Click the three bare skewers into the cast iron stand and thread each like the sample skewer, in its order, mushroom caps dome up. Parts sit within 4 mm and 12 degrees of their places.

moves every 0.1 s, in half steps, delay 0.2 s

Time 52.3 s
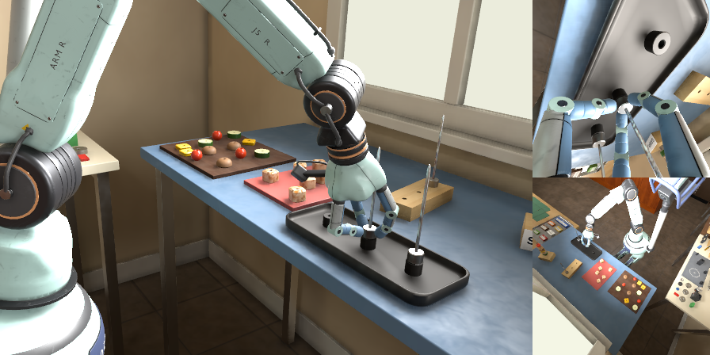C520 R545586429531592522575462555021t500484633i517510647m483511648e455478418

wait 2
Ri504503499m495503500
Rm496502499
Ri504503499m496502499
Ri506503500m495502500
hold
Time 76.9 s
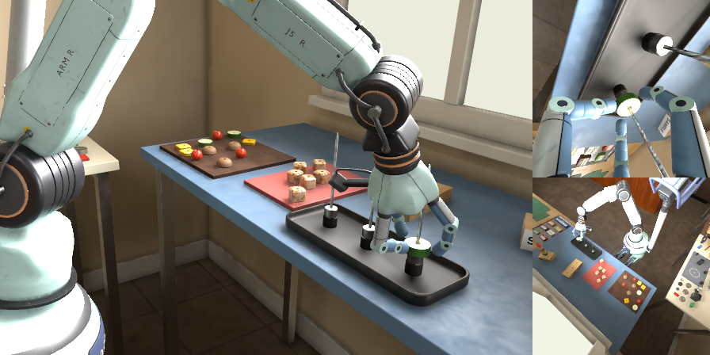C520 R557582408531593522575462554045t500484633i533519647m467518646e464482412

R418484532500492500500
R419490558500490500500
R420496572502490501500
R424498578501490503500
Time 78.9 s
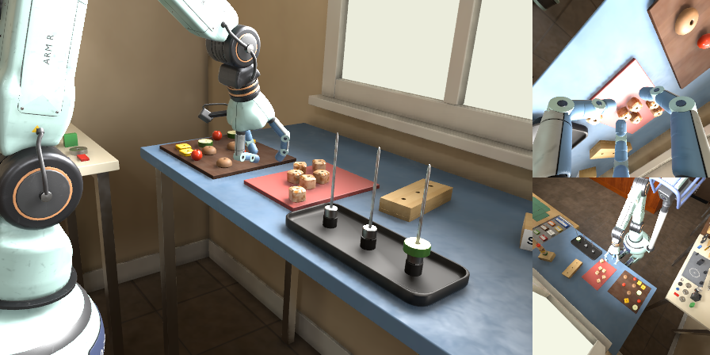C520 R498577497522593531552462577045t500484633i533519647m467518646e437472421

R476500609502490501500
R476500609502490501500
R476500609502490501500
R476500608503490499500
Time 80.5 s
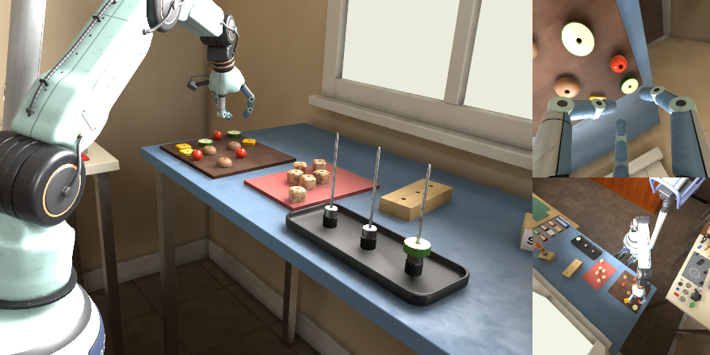C520 R477577582512592536529462588045t500484633i533519647m467518646e447501476

hold
hold
hold
hold
R502518505
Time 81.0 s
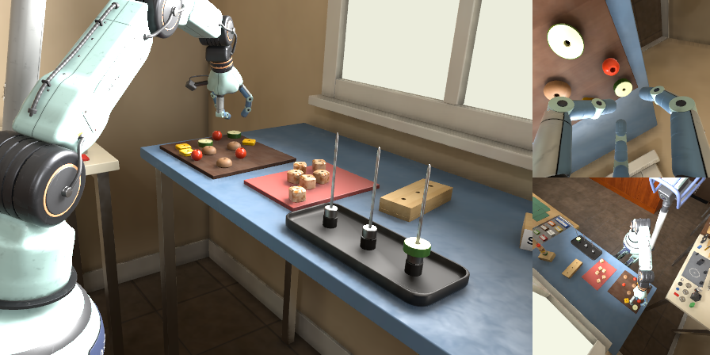C520 R476577584512592536529462588045t500484633i533519647m467518646e447504479

R502538510
R503548512
R503546512
R502538510
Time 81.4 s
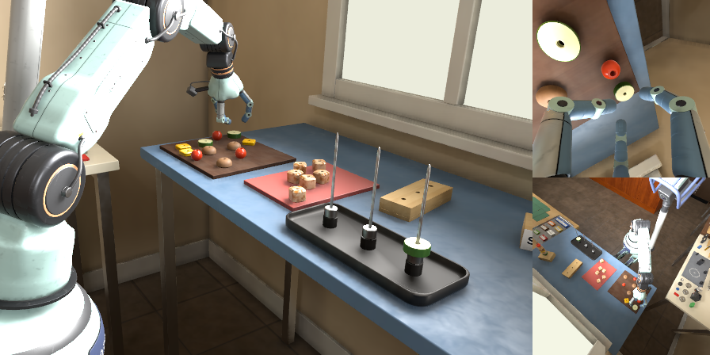C520 R476582586512592536529462588045t500484633i533519647m467518646e447505480

R500528504
R501522503
R501516503
hold
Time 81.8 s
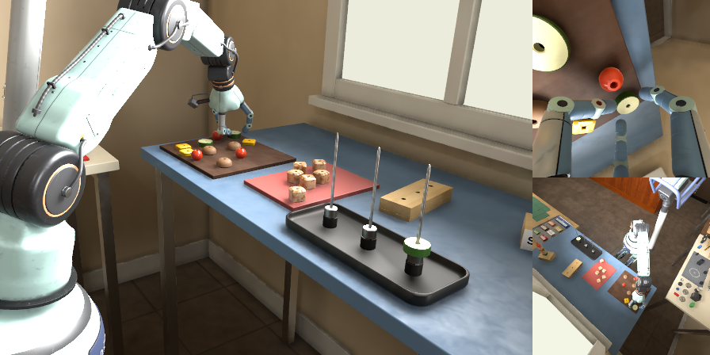C520 R477590587512592536529462588045t500484633i533519647m467518646e448510483

R500502500
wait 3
Ri496498500m503499501
hold
hold
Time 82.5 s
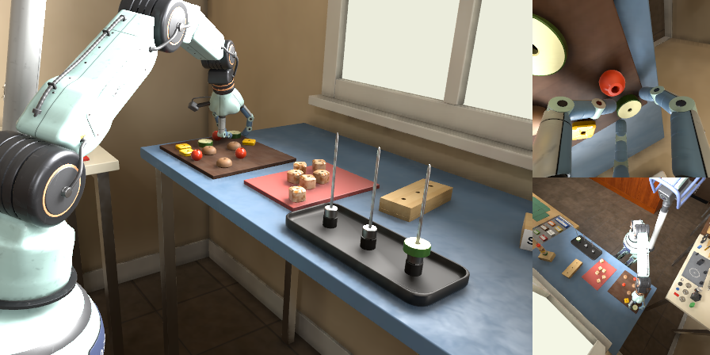C520 R477592588512592537529462588045t500484633i533519647m467518646e448510484

Ri496498500m504498500
Ri496498500m504498500
Ri496498500m504497500
Ri496498500m504497500
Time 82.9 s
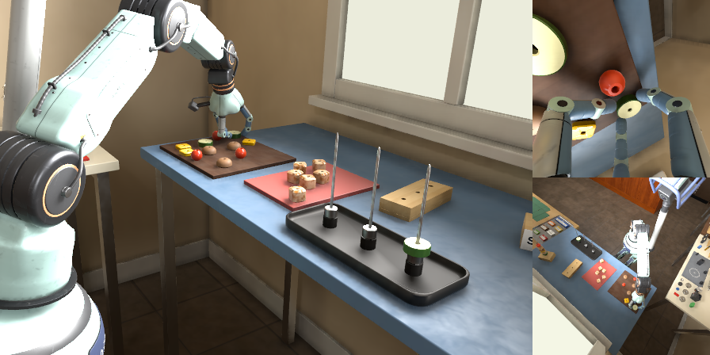C520 R477592588512592537529462588038t500484633i527516647m472516647e448510484

Ri496498499m505497499
Ri496497499m506497499
Ri495497499m507498498
Ri495498499
Ri493500499m507499498
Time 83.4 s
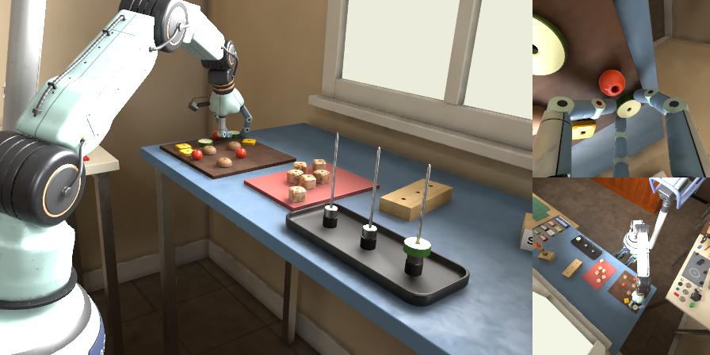C520 R477592588512592537529462588034t500484633i526514647m474514647e448510484

R501496498i492501498m508500498
R503472493500504500500
R508448482500508500500
R519444452500510500500
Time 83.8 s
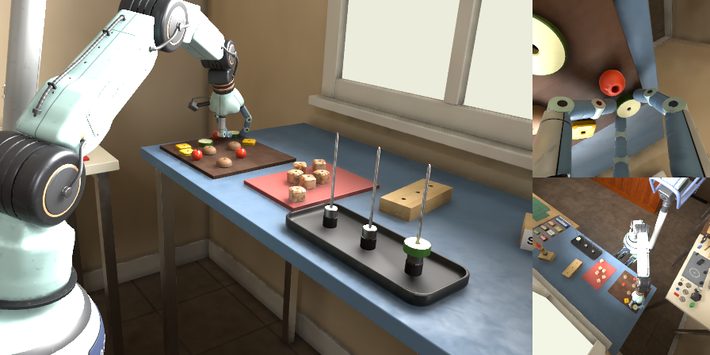C520 R477591587512592536529462588033t500484633i526514647m475514647e448509483

R531452424500510500500
R539458408500510500500
R538462405498512499500
R538462403498512499500
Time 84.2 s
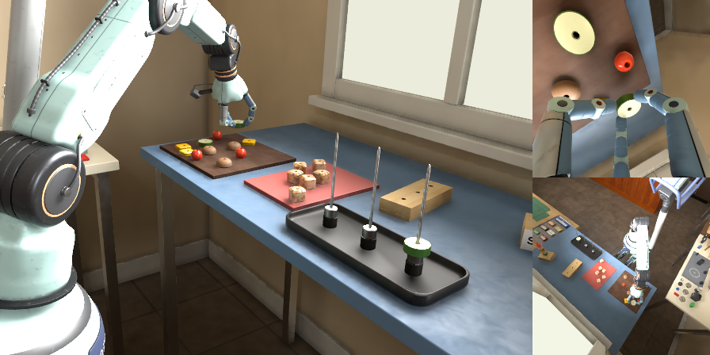C520 R482579575515592536535461585034t500484633i526514647m475515647e449496470

R538462405498510499500
R540464406497510501500
R540464406497512501500
R540462406499512502500
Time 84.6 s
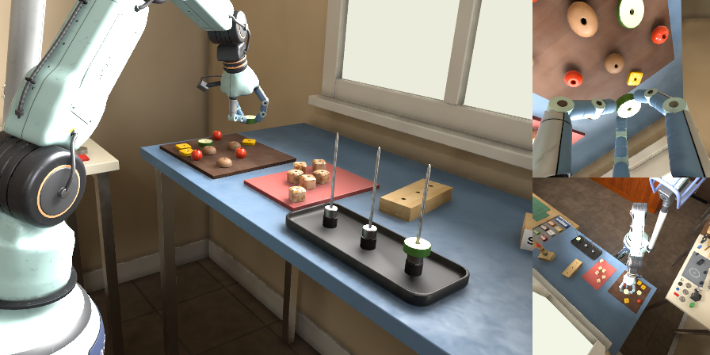C520 R490572557518592535541460582034t500484633i526514647m475515647e449487458

R538462405500512500500
R540464406498510499500
R540464406497510501500
R540466406497512501500
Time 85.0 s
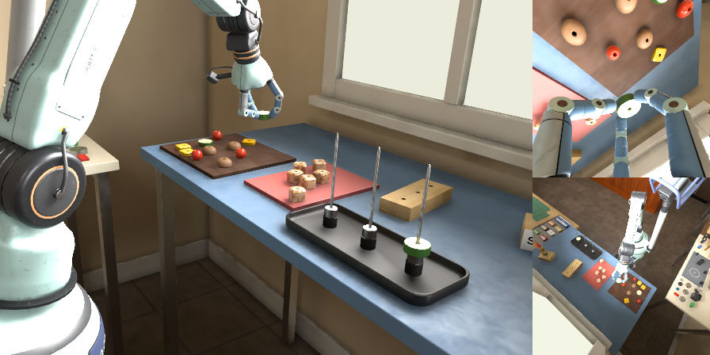C520 R500563533521592534549460578034t500484633i526514647m475515647e446478438

R540468404498512499500
R540470404498512499500
R540472404498512499500
R540476404498512499500
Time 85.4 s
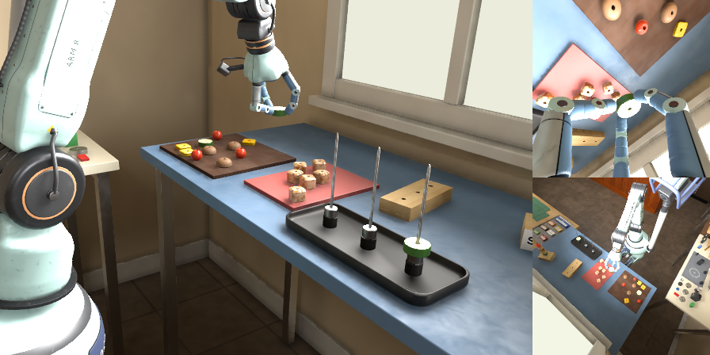C520 R507557515523592532554461574034t500484633i526514647m475515647e442474429

R539478401497510501500
R541478402497510501500
R541480402498512499500
R541482402500512500500
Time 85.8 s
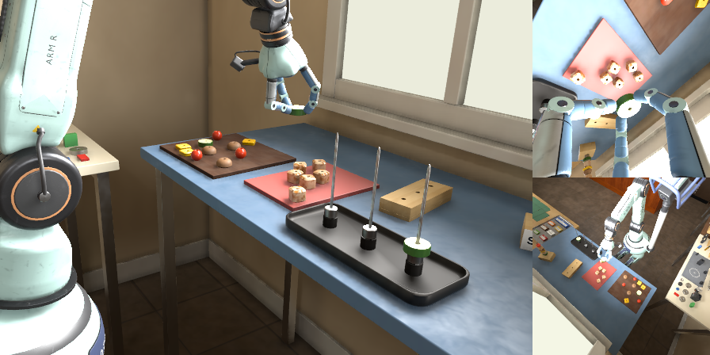C520 R517550490525592529561461569034t500484633i526514647m475515647e435471419

R539482401500512500500
R542480400498512499500
R541480402498512499500
R541482402498512499500
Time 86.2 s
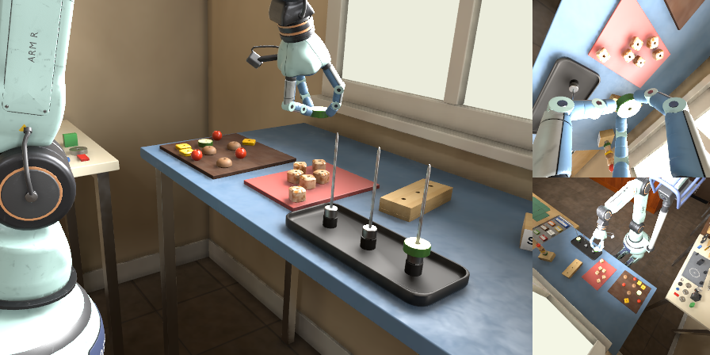C520 R526546469528592528567461563034t500484633i526514647m475515647e431470417

R541482402497512501500
R542482400497512501500
R542482405498510499500
R536492418498508499500
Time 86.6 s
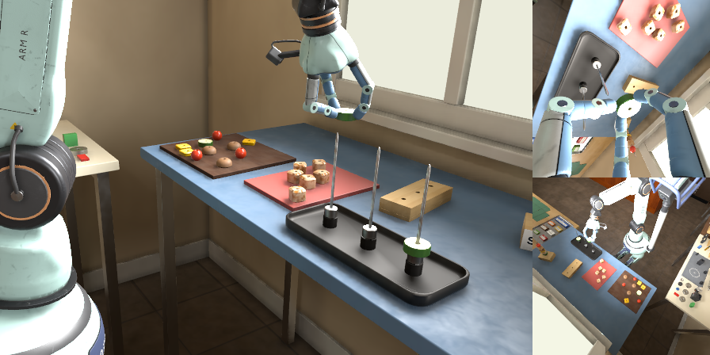C520 R535542447530592525572461557034t500484633i526514647m475515647e433471418

R527502433498506499500
R519506456
R511506476
R504504491
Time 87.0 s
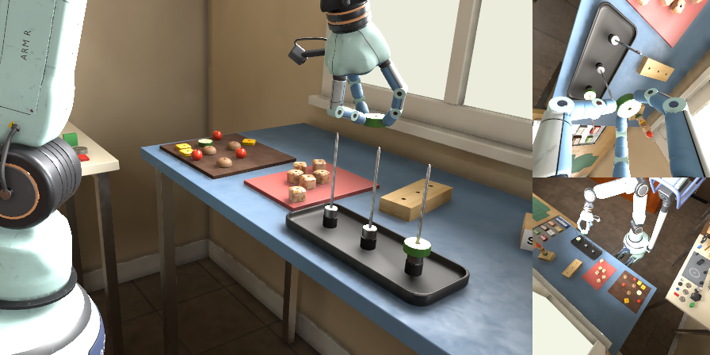C520 R542540431531592523575461554034t500484633i526514647m475515647e436471418

hold
R500500500
hold
hold
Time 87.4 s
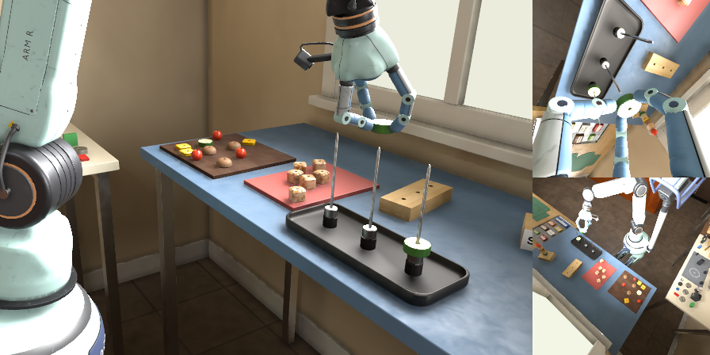C520 R543541428532592523575461554034t500484633i526514647m475515647e438472418

R500516500
R498532499
R500534500
R500526500
R498524499
